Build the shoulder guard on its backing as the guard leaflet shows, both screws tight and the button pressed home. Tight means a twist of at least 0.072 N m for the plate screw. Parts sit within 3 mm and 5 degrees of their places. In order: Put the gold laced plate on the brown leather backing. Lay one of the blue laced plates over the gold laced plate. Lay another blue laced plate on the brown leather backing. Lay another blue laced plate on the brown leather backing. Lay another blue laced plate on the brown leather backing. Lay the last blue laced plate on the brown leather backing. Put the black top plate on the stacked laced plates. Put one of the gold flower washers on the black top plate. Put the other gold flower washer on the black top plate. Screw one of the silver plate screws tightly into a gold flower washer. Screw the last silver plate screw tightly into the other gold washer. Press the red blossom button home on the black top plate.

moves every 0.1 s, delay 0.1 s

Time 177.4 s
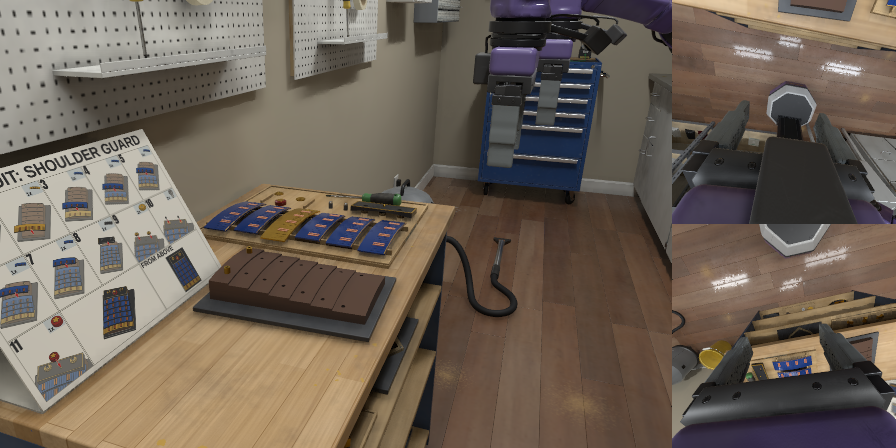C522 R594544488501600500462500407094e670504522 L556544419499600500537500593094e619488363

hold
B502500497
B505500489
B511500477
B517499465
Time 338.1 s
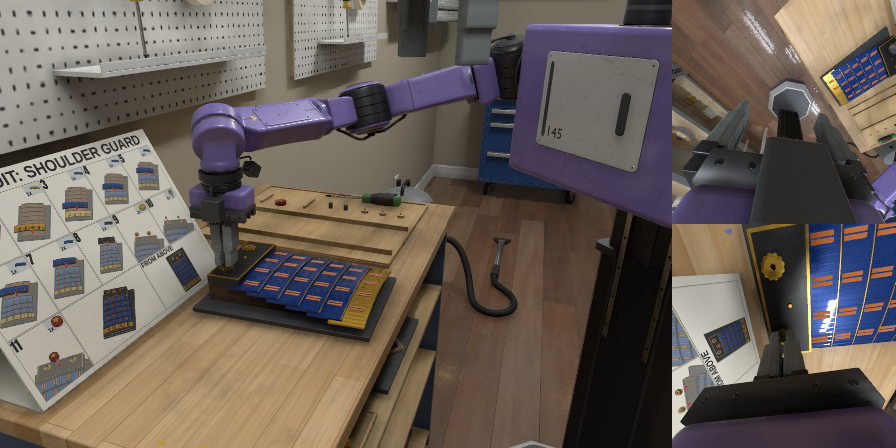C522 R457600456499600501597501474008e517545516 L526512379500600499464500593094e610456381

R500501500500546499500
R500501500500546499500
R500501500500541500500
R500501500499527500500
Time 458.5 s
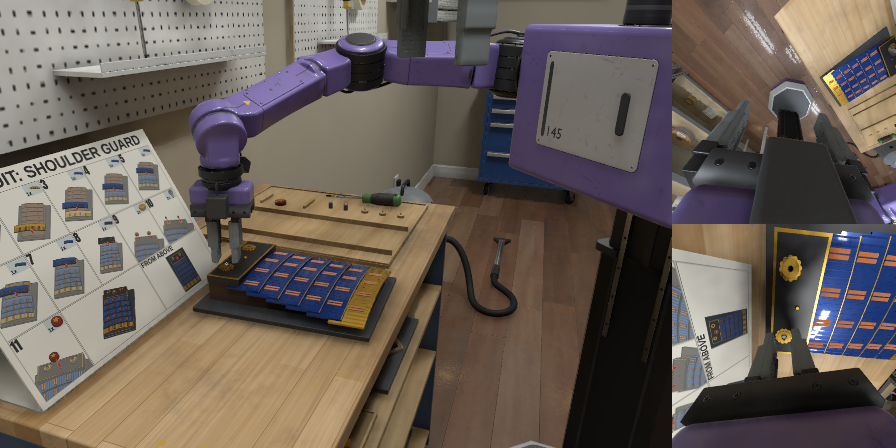C522 R457598456499600501600501498023e514523515 L526512379500600499464500593094e610456381

R508489513500479500500
R509491517500478499500
R511492520500478499500
R512494522500478499500
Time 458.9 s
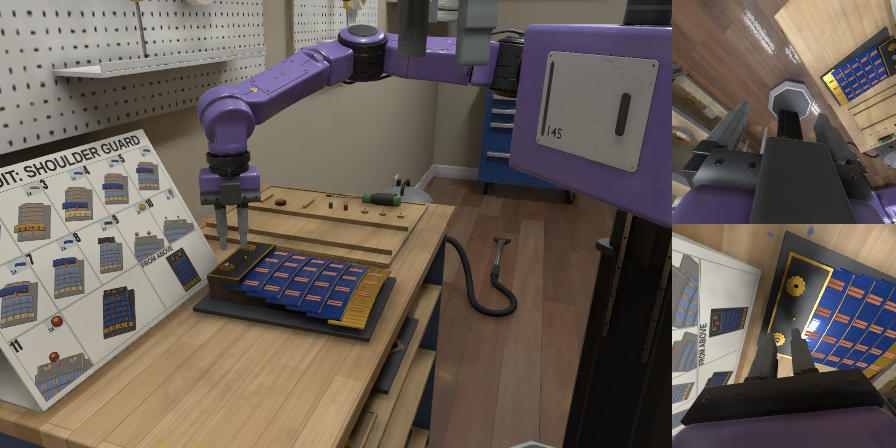C522 R460594461499600501597501523023e514519521 L526512379500600499464500593094e610456381

R513495524500478500500
R514495526500478500500
R514495527500477500500
R515496528500477500500
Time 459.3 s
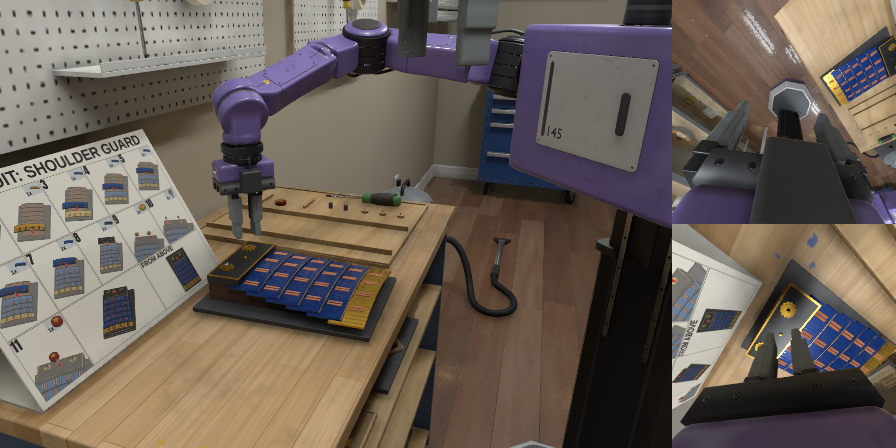C522 R465592470499600500588501548023e517516531 L526512379500600499464500593094e610456381

R515497530500478499500
R516498531501478499500
R515498530501478499500
R516500529500478500500
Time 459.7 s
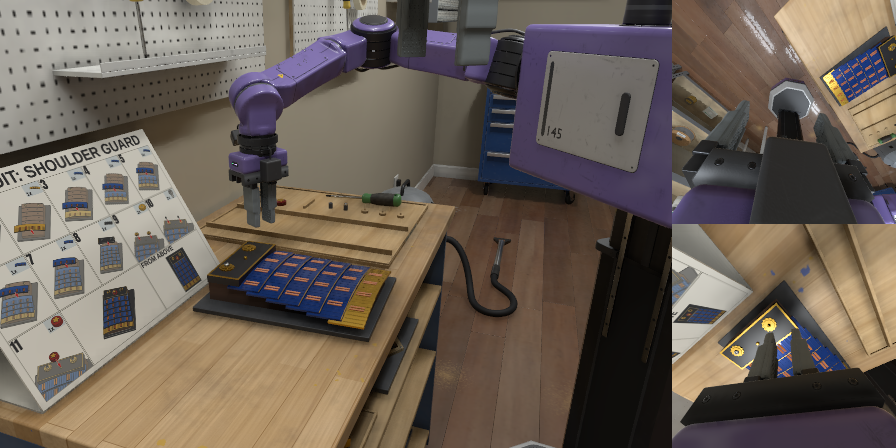C522 R469591479499600500573501568023e521515542 L526512379500600499464500593094e610456381

R515499527500478500500
R515500528500478500500
R514500529501478500500
R514501530501478499500
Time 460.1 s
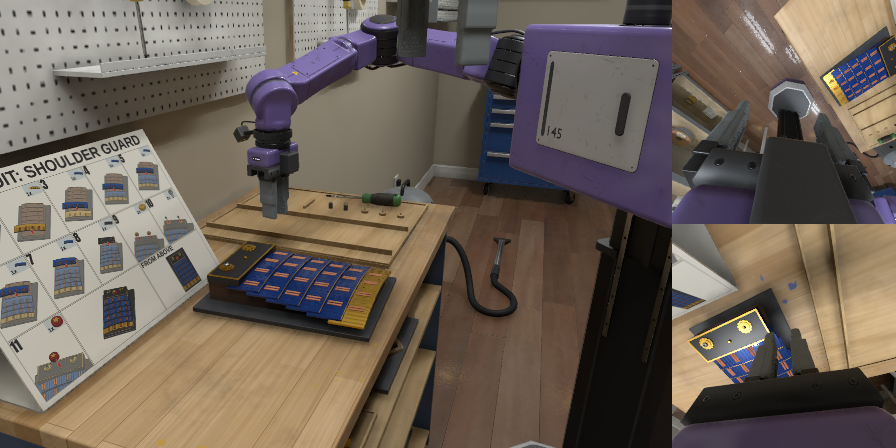C522 R475591491498600500549501587023e527514552 L526512379500600499464500593094e610456381

R514501529500478499500
R514501528500478499500
R515502529500478500500
R516502530501477500500
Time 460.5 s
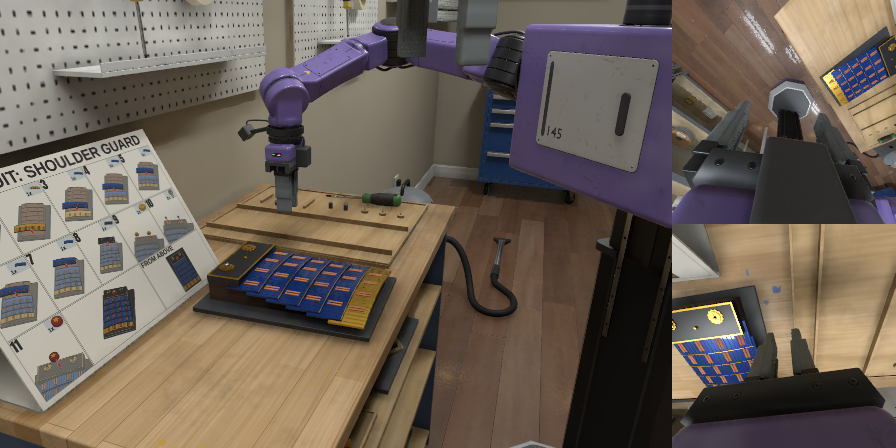C522 R480591501499600499523501597023e534516561 L526512379500600499464500593094e610456381

R517503531500477500500
R517504531500478500500
R516504532500478500500
R516504532501478500500
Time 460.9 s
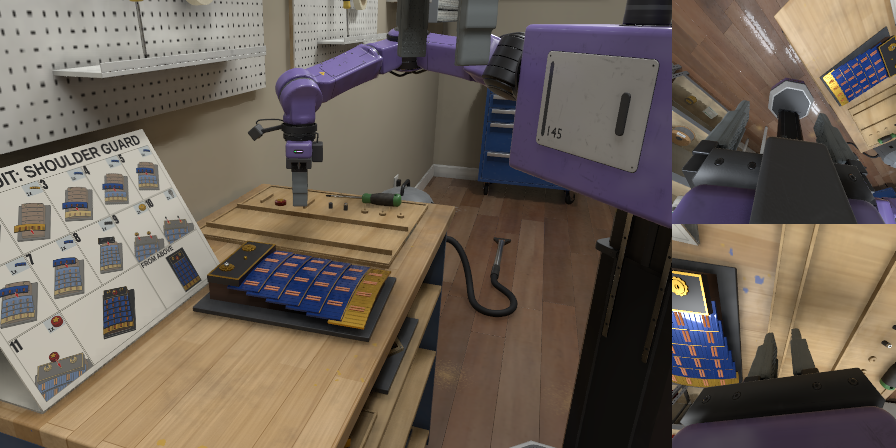C522 R486592513499600499495501600023e543519569 L526512379500600499464500593094e610456381

R516504533501478499500
R517505534501478499500
R516505534500478500500
R516505534500477500500
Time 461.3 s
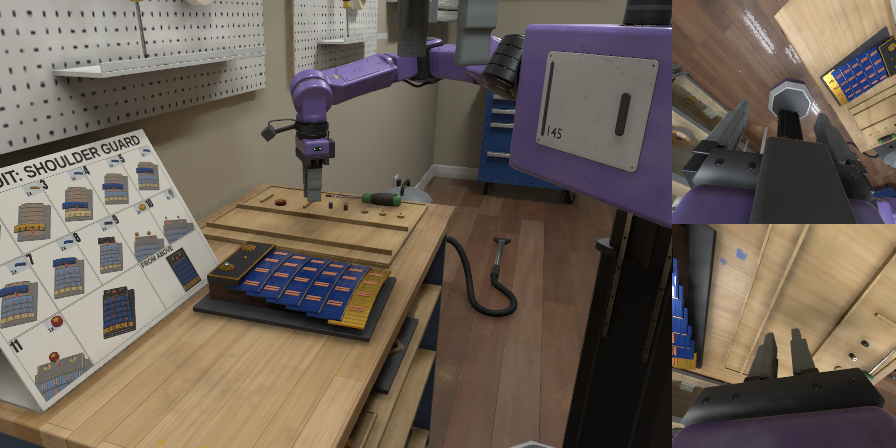C522 R491594525499600499468501595023e554526576 L526512379500600499464500593094e610456381

R515505535500477500500
R516506536501477499500
R516506537501478500500
R518508538501478500500
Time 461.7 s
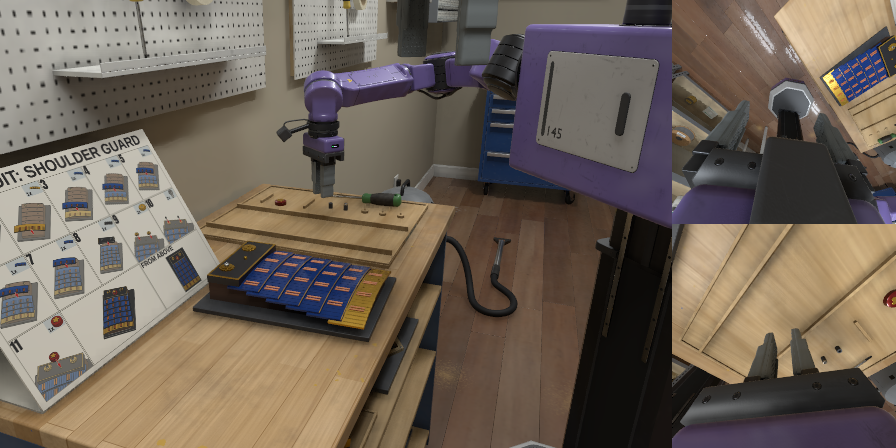C522 R496596537499600499443501582023e566533580 L526512380500600499464500593094e610456381

R519510539501478500500
R519512540501478499500
R518514540500478499500
R518516539500478500500
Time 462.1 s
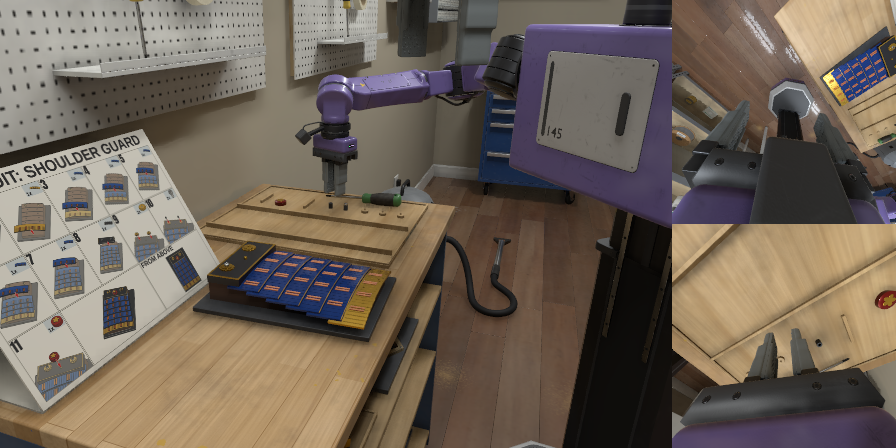C522 R503599551500600499423500564023e579538582 L526512380500600499464500593094e610456381

R516518534500479500500
R513517528501482500500
R509515520501486500500
R506513514501490500500
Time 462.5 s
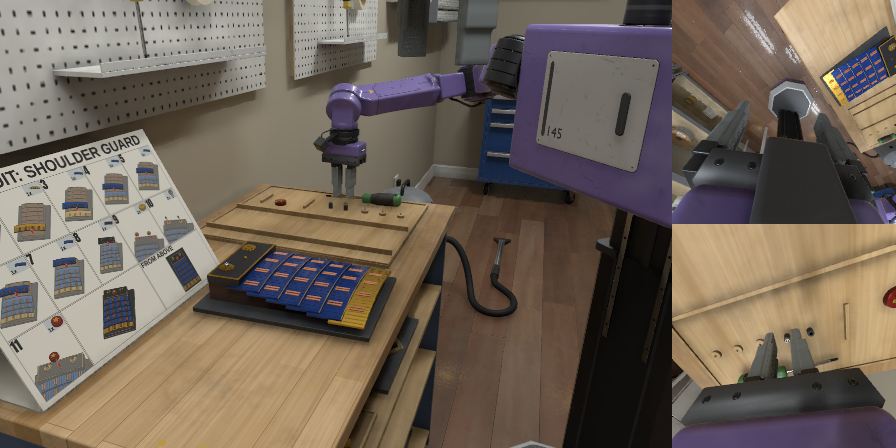C522 R508605563500600499410500543023e588538583 L526512380500600499464500593094e610456381

R503508507500494500500
R501504503
hold
hold
